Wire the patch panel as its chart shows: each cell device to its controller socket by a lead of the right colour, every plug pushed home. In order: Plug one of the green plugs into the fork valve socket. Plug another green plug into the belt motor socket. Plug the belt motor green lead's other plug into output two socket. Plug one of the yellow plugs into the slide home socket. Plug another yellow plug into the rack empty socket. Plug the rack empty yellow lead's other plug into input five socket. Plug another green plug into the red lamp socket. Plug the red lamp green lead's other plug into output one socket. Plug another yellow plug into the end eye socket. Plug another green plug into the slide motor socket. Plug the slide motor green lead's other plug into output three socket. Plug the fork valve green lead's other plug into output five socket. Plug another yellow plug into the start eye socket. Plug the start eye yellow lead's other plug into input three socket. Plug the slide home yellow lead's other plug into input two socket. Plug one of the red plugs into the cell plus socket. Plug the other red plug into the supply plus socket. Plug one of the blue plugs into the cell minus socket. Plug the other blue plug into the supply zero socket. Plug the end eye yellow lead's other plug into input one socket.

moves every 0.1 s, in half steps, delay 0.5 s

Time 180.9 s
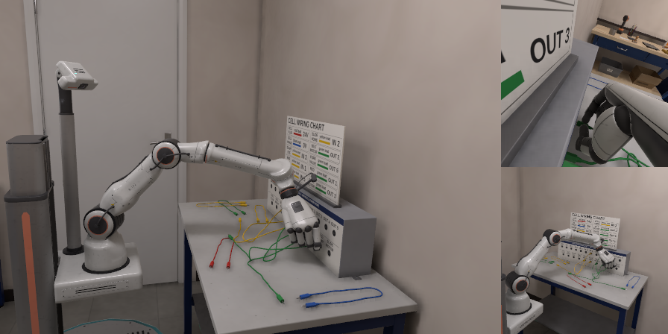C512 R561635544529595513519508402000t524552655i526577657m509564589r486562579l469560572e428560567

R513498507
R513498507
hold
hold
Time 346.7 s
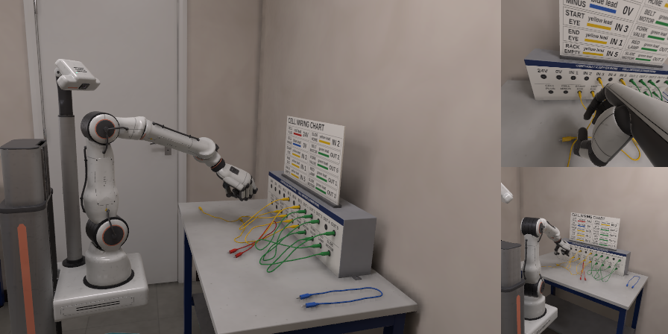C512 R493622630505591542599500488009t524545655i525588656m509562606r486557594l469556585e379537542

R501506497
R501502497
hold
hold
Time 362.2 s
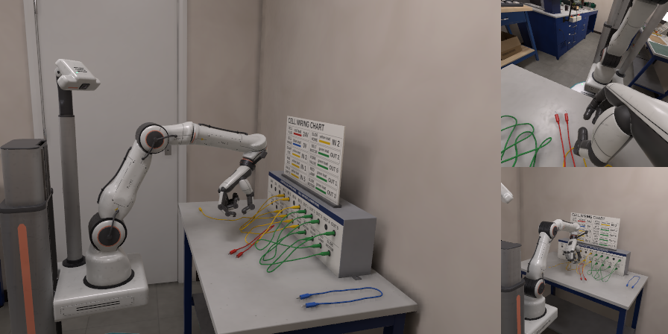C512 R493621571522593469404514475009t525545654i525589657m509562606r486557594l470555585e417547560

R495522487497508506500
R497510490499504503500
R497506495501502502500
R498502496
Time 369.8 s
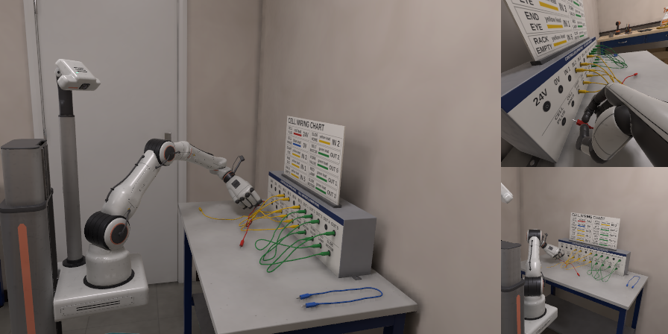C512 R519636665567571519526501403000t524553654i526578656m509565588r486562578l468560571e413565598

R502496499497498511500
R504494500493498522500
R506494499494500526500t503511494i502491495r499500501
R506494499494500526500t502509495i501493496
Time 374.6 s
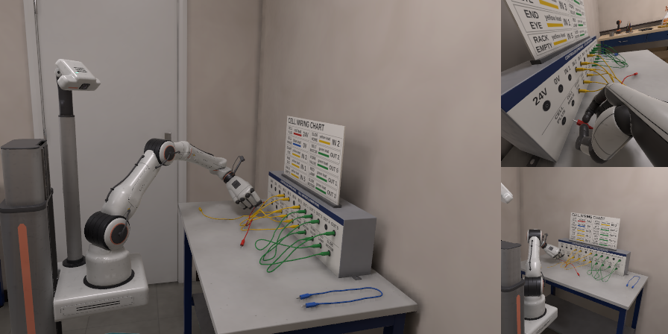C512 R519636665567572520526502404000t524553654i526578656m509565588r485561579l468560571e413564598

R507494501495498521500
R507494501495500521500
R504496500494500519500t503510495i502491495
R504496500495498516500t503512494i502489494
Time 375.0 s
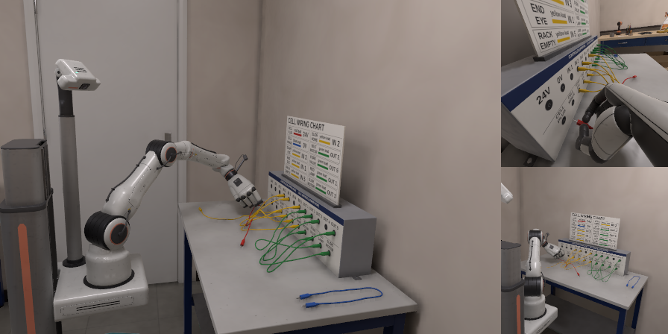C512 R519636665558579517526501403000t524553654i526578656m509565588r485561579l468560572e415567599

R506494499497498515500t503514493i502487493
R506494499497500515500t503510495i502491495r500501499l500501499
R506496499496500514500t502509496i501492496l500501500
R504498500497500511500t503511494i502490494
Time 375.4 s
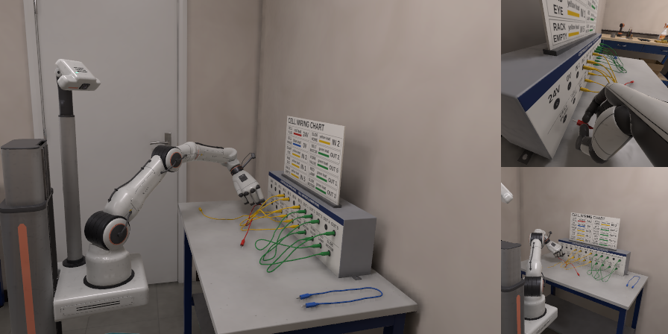C512 R519636665546588514526501404000t524553654i526578657m509565588r485561579l469559572e419571601

R507498501499500507500t503513493i503488493
R510498502i502489494
R509498500t502510495i501491495l501500500
R507498501t502509496i501492496
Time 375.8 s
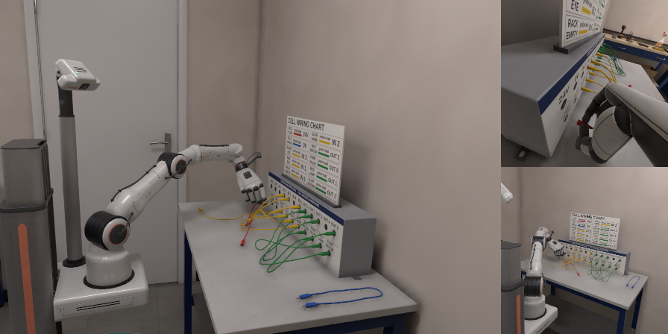C512 R520635665534594511527501404000t524553654i526578657m509565588r485562579l468560572e425581605

R505498502
R504498500
R506498499
R506498499
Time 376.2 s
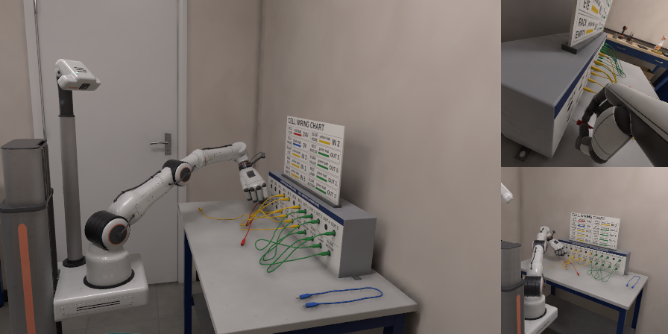C512 R522635666530595510527502404000t524553654i526579656m509565588r485562579l468560572e428588607

R506498499
R506498499
R504498500t502511494i501490494m500499501
Rt503513493i502488493
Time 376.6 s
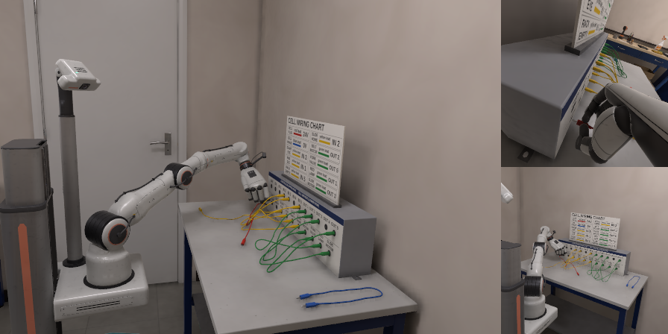C512 R523635666530595510527501404000t525553654i527578657m509565588r485562579l468560572e429592609

Rt504515492i503486492
Rt504517491i504484490
Rt504518490i503482489
Rt503519490i499479486
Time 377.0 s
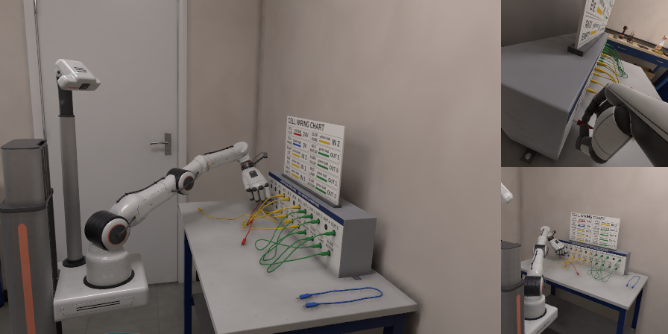C512 R525635667530595510527502404000t524553654i526579657m509564589r485562579l468560572e430598610

Rt504520490i495477485
Rt506520489
R501498497t506516492i504483490m500501499e506536508
Rt505512494i502487493e508548511
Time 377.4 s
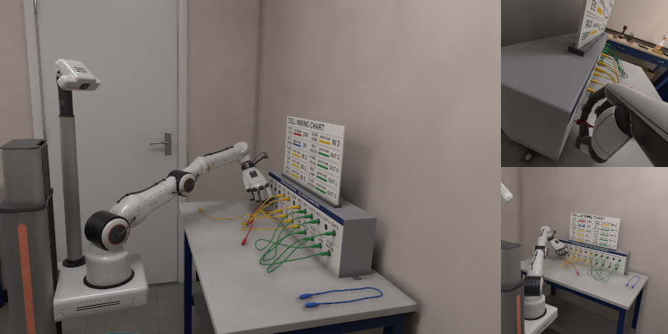C512 R525636666530595510527502404000t525555654i536580658m509564589r485562579l468560572e431599610

Rt505514493i503485491
Rt506516492i504483490
Rt506518490i504481488
Rt506519490i504480488
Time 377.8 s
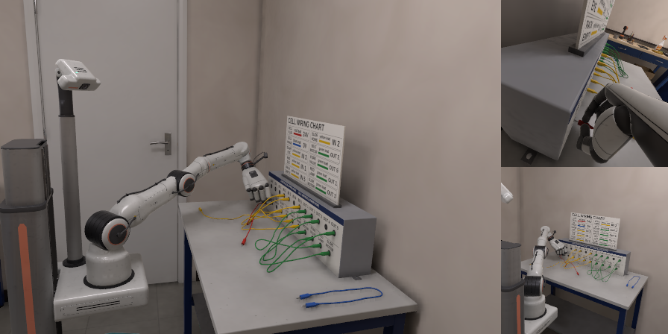C512 R525635667530595510527502404000t522554654i526579657m509564589r485562579l468560572e431602611

R498500496500502500500t503510496i502490495
Rt499500500i499500500
R498498496500500500500t500499500i499501500
Rt500498500i499502500
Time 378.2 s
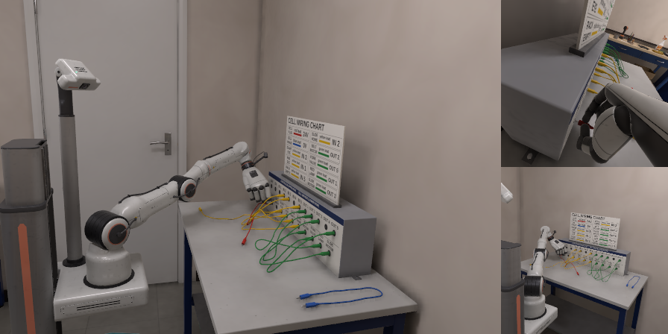C512 R525635667531595510527502404000t522554654i526579657m509565588r485562579l468560572e432605612

Rt501497500
R498498496t500496500i499503500
Rt501495500i499506499m500498507r500499502l500499502
Rt501496500m500497510r500497509l501496505
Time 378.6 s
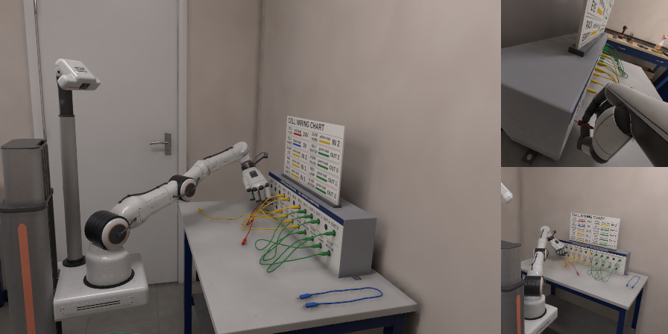C512 R525635667531595510527501404000t522554654i526580658m509565588r485562579l468560572e432604612

Rt502497500m500497510r500498506l501498506
Rm500500508r500498509l502498508
Rm500501507r500498507l501499506
Rm500500503r500498505l501499505
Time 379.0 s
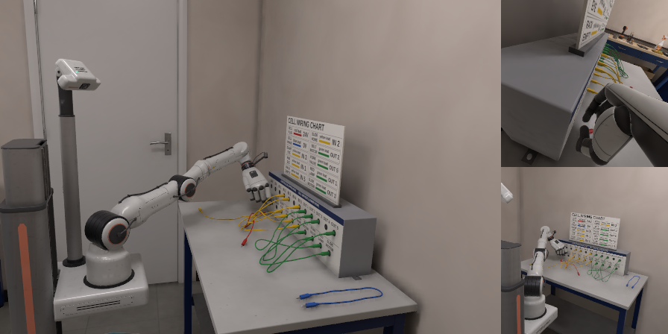C512 R525636667531595510527501404004t522549654i525584657m509564590r485561579l468560572e432604612

R496496497m499500503r500500503e495476496
R491496496499502498500r500500502l501500502e484434483
R484498491501502497500e476408477
R482500492
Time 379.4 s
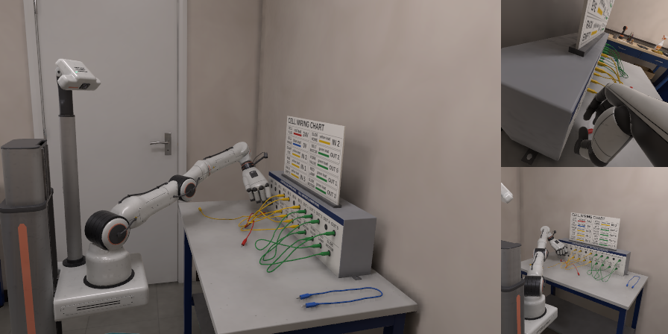C512 R525636667531595510527501404008t524546654i525587657m509562603r486558590l469556581e432604612

R483500493502500499500i500499500
R486498496501500497500
R491496496
hold
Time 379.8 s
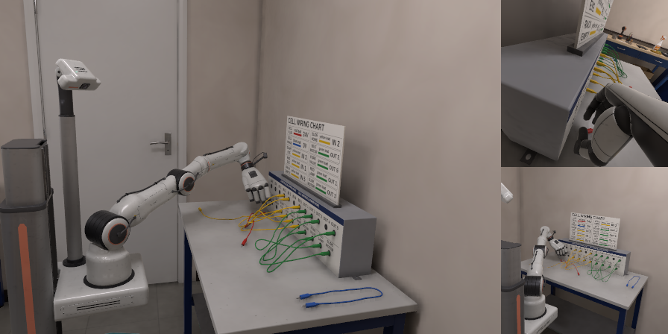C512 R523636666532594509526501403008t524546654i525588657m509561605r486557594l470556584e429592609

R498498496
hold
hold
R497494495500496500500t500499500i500501499
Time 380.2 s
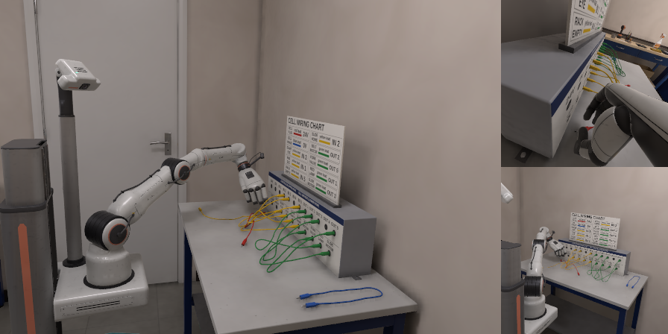C512 R521636666533594510526501403008t524546654i525588657m509561605r486557594l470556585e426584607

R492492493502490499500
R485488490503482496500i500501500
R482486487503474496500
R479488482503468496500
R480492475503466496500
R484500470503466496500
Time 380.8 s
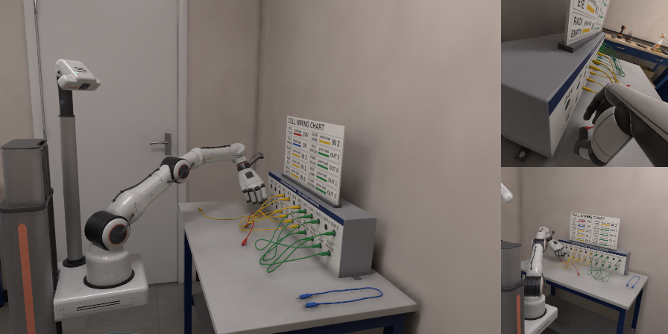C512 R521636665533594511528501404008t524546654i525588656m508562605r486557594l470556585e424579604

R489506467502466495500
R490510469502466495500
R492508472503468496500
R494506480502478499500
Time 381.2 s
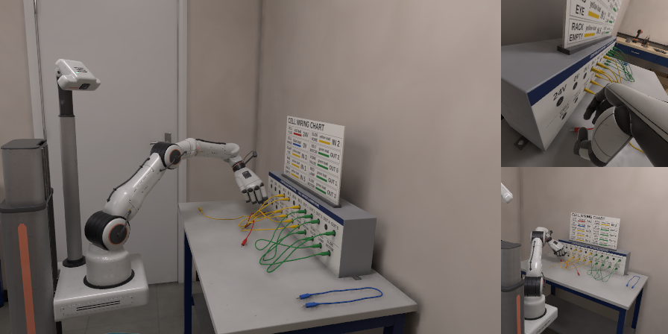C512 R517634663533592519548501412009t524545654i525589657m508562605r486557594l470556585e415561592

R497502486500488500500
R498500492499494498500
hold
R498498496
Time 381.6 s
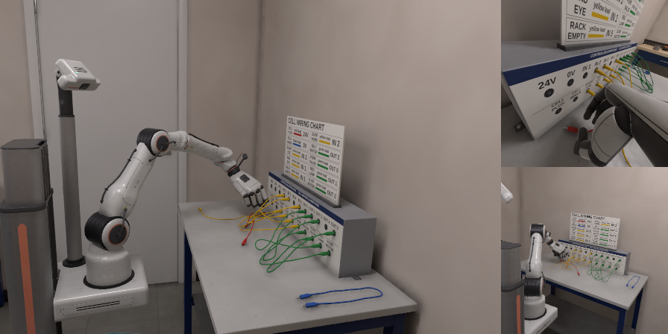C512 R515636658530591529569500428009t524545654i525589657m508562605r486557594l470556585e408550580

hold
hold
R500498496
R499498494 B501502500
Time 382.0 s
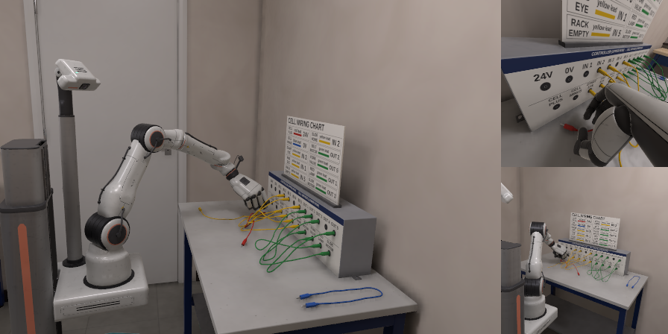C512 R514637656528591532576499434009t524545654i525589657m508562605r486557594l470556585e407548577

R499496489 B501503500
R498498488 B502505500
R498498483 B503506500
R499498480 B504508500
R498496476 B504509500
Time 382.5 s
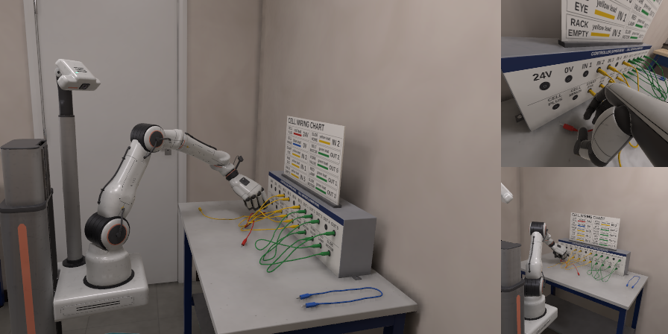C512 R514637655528591532575499434009t524545654i525589657m508562605r486557594l470556585e407548577

R497498474 B505511500
R497498472 B506512500
R497498472 B506513500
R496498468 B506513500
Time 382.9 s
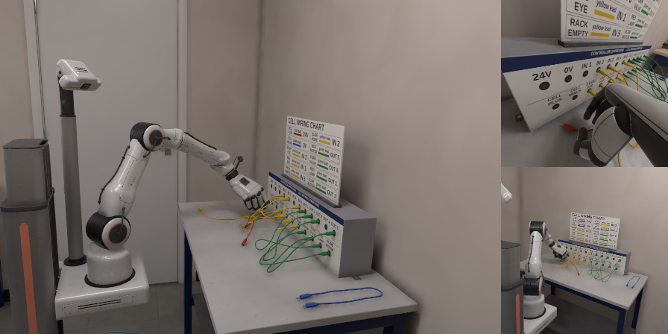C512 R514637655528591532575499434009t524545654i525589657m508562605r486557594l470556585e406547578

R497498465 B506513500
R498496467 B507514500
R496498468 B507515500
R495498466500500500500 B506515500
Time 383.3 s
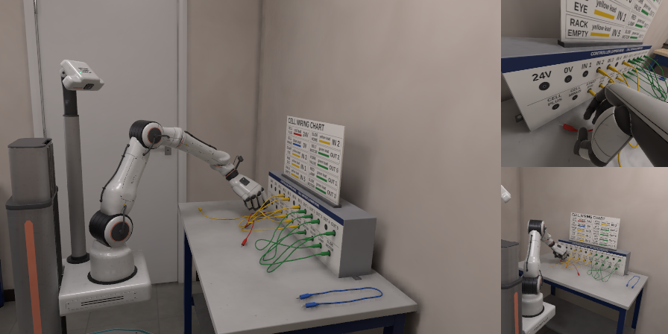C512 R514637655528591532575499434009t524545654i525589657m508562605r486557594l470556585e405545579

R497498465 B506514500
R497498465 B507513500
R497498470 B506513500
R498498471 B506512500
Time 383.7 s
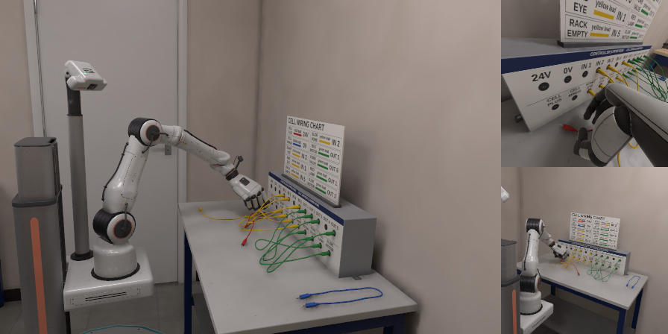C512 R514637655528591532575499434009t524545654i525589657m508562605r486557594l470556585e403543582

R497498474 B505511500
R498498476 B505510500
R498496479 B504509500
R497498481 B503508500
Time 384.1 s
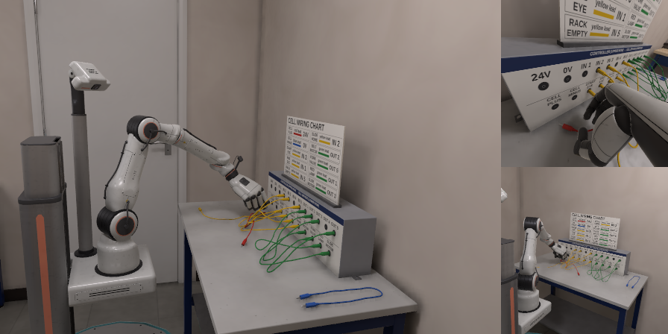C512 R514637655528590532576500435009t524545654i525589657m508562605r486557594l470556585e401541585

R499500485 B503506500
R499498489 B502504500
R500498491 B501503500
hold
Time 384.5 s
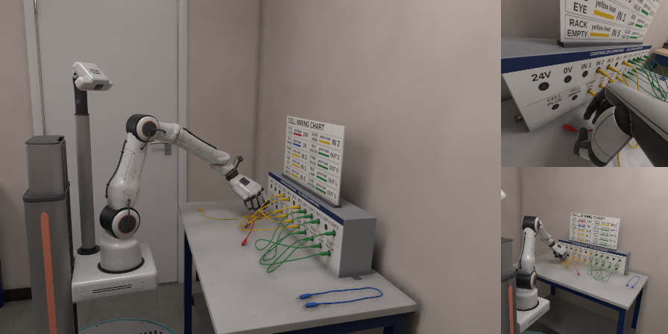C512 R514637655528590532576499435009t524545654i525589657m508562605r486557594l470556585e399540587

hold
hold
R506506506
R513514516
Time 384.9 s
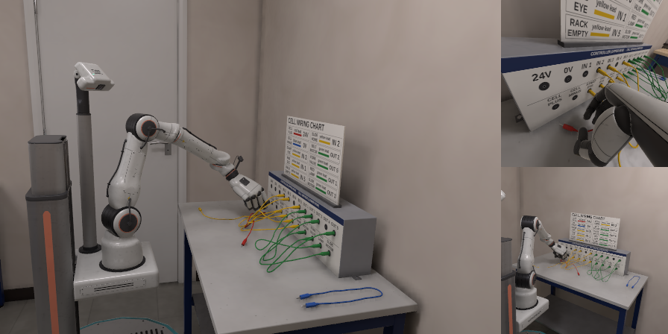C512 R514637655528591532575499434009t524545654i525589657m508562605r486557594l470556585e398540588

R522526524
R528534531501498502500
R521536523
R511532512
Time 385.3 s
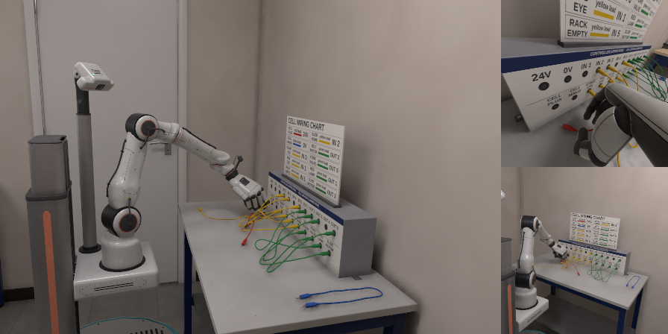C512 R514637656528590532575499434009t524545654i525589657m508562605r486557594l470556585e399540589

R503524505
R501514502
R499506498
hold
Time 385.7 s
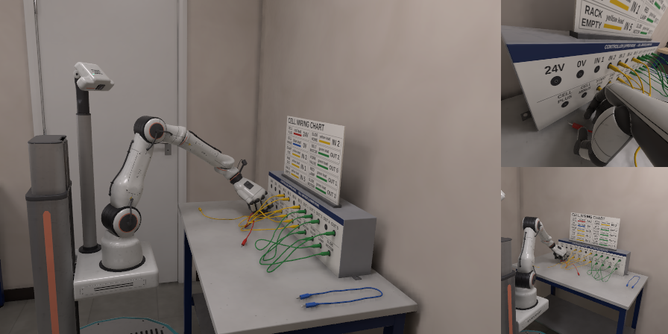C512 R519645661527591532576500435009t524545654i525589657m508562605r486557594l470556585e406543595

hold
Rt500501501i500499501
Rt500505500i500495500
hold
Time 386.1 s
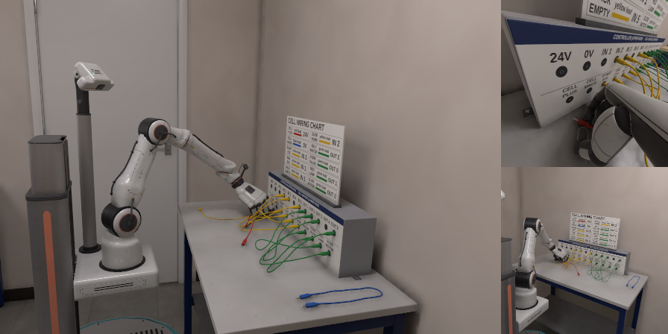C512 R520648663527591532576500435009t524545654i525588656m508562605r486557594l470556585e408544597

Ri500495500
Rt499502500i500495500
hold
Rt500502500i501495500
Rt500501500i500498499
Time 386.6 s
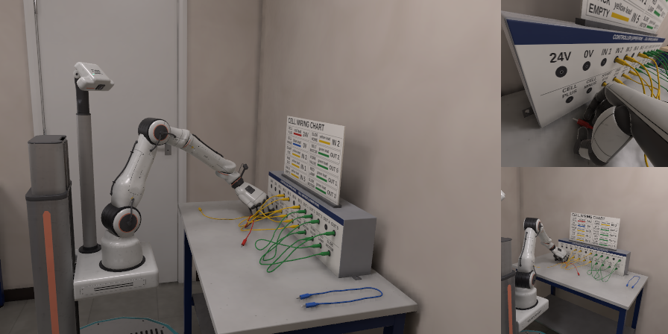C512 R520648662527591532576500435005t525548654i525586656m508562605r486557594l470556585e408544597

Rt501509496i502490495m500500497r500500497l500500497
Rt502517492i503483491m500500495r500500496l501500496
Rt502520490i504481489r500500496
Rm500500495r500500496l501501496
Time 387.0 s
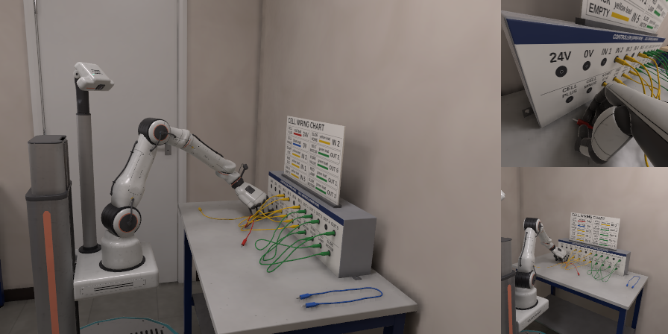C512 R520648663527591532576500435000t525551654i526581657m508561605r486557594l470556585e408544597

Rt503520490i504482490m500500496r500500496
Rm500500496r500501496l501501497
Rm500500496r500501496l500501497
R498502496t503521490m500500496r500501496l500501497
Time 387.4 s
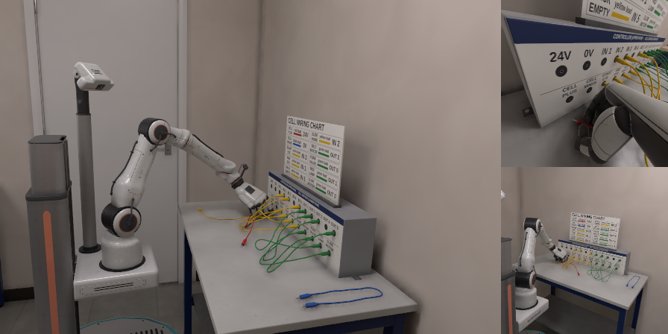C512 R520648663527591532576500435000t525552653i526578655m509561601r486557590l470556581e408544597

R492500493m500500496r500501496l500501497
R482496492m500501496r500501497l500501497
R463492486
R445490482t502520490m500502498r499502498l500501498
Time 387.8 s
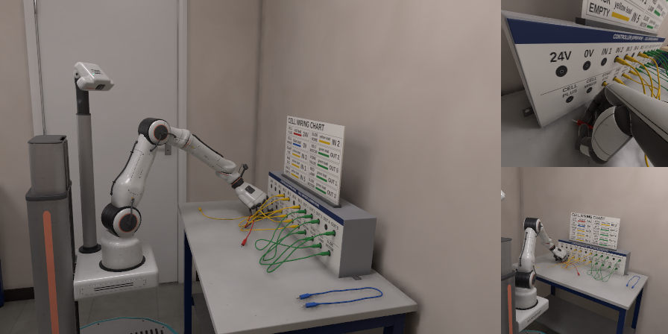C512 R520648663527591532576500435000t525552654i526577655m509562597r486557586l470557578e408544597

R430476479t502516493i503485492m500502498
R421460476t502518491i503483490
R437436479502506499500t503520490i504481489r500502499
R459414488505514497500t503521489i503480488
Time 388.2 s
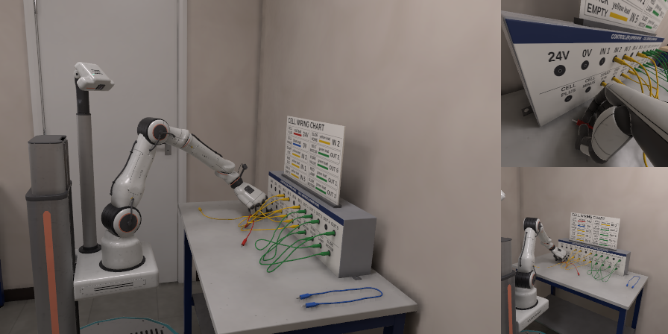C512 R517648662527591532576500435000t525553654i526578656m509562590r486558581l469559573e405543595

R478404493508522494500t503522488m500500501
R490402498510528490500
R503412505510530490500
R514424509510532488500
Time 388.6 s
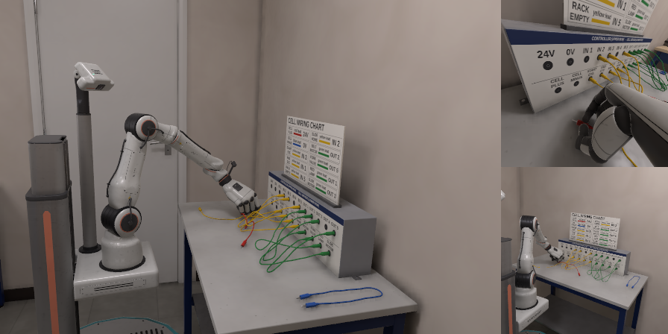C512 R502641657529590532576500434000t525553655i530578657m509564588r486560580l469559572e393538585

R526470515510532485500
R536526521510530485500
R543564525508530485500
R545576524507530483500
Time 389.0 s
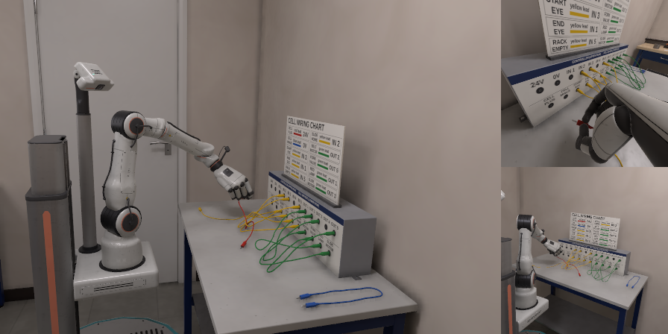C512 R498621656540585533563500422000t524553655i526578657m509564589r486561579l469559572e388537581

R545572521506524486500
R543562518503518489500
R532542510503510494500
R521522505
